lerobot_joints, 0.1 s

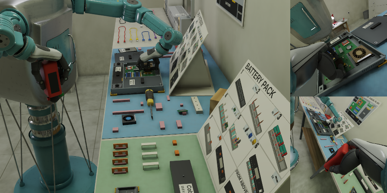R joints 3 63 48 118 111 -102 -24, 335 -395 239, -2 15 -99, 62 78 10, 35, tips 16 13 124, 22 63 125, 5 64 125. L joints 89 24 -99 62 113 -107 -119, 461 224 23, -12 24 -96, 96 29 -5, 12, tips 18 -28 107, 17 -65 108, 7 -45 63. Torso joints 249. Base. Camera 827 -1185 624, -24 86 -45, 97 24 -5
{"right_j1.pos": 2.6, "right_j2.pos": 62.7, "right_j3.pos": 48.3, "right_j4.pos": 117.8, "right_j5.pos": 111.0, "right_j6.pos": -102.2, "right_j7.pos": -23.7, "right_grip.pos": 37, "right_thumb_x.pos": 16.3, "right_thumb_y.pos": 13.2, "right_thumb_z.pos": 124.2, "right_index_x.pos": 21.8, "right_index_y.pos": 63.4, "right_index_z.pos": 125.4, "right_middle_x.pos": 5.4, "right_middle_y.pos": 63.7, "right_middle_z.pos": 125.3, "left_j1.pos": 89.0, "left_j2.pos": 24.5, "left_j3.pos": -99.3, "left_j4.pos": 62.2, "left_j5.pos": 112.7, "left_j6.pos": -106.9, "left_j7.pos": -119.3, "left_grip.pos": 13, "left_thumb_x.pos": 17.9, "left_thumb_y.pos": -27.8, "left_thumb_z.pos": 106.6, "left_index_x.pos": 17.4, "left_index_y.pos": -65.5, "left_index_z.pos": 107.7, "left_middle_x.pos": 6.7, "left_middle_y.pos": -44.8, "left_middle_z.pos": 63.4, "t1.pos": 248.7, "forward.pos": 0.0, "left.pos": 0.0, "turn_left.pos": 0.0}

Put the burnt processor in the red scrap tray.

{"right_j1.pos": 2.6, "right_j2.pos": 62.8, "right_j3.pos": 48.2, "right_j4.pos": 117.8, "right_j5.pos": 111.0, "right_j6.pos": -102.2, "right_j7.pos": -23.6, "right_grip.pos": 21, "right_thumb_x.pos": 19.6, "right_thumb_y.pos": 57.2, "right_thumb_z.pos": 110.3, "right_index_x.pos": 19.2, "right_index_y.pos": 35.0, "right_index_z.pos": 111.6, "right_middle_x.pos": 4.9, "right_middle_y.pos": 47.6, "right_middle_z.pos": 118.1, "left_j1.pos": 91.0, "left_j2.pos": 25.5, "left_j3.pos": -98.9, "left_j4.pos": 64.5, "left_j5.pos": 114.2, "left_j6.pos": -108.3, "left_j7.pos": -117.5, "left_grip.pos": 10, "left_thumb_x.pos": 16.9, "left_thumb_y.pos": -29.4, "left_thumb_z.pos": 105.5, "left_index_x.pos": 17.7, "left_index_y.pos": -63.0, "left_index_z.pos": 106.7, "left_middle_x.pos": 6.7, "left_middle_y.pos": -44.2, "left_middle_z.pos": 66.1, "t1.pos": 249.4, "forward.pos": 0.0, "left.pos": 0.1, "turn_left.pos": 0.0}
